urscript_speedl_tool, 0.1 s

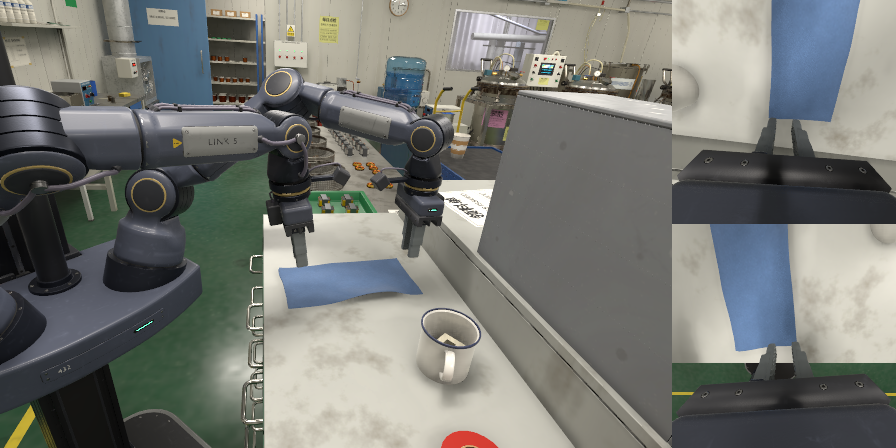R -44 356 598, 13 99 4, 25 0 -97, 22. L 171 360 660, -1 100 0, -23 0 97, 22. Camera 456, 3 43 90, 100 -6 0

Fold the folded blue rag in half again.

speedl(in_tool([-0.148, 0.178, -0.113, 0.01, -0.16, 0.45]), a=5) # right
rq_move(112) # right
speedl(in_tool([0.087, 0.017, -0.014, -0.01, 0.01, 0.78]), a=5) # left
rq_move(112) # left
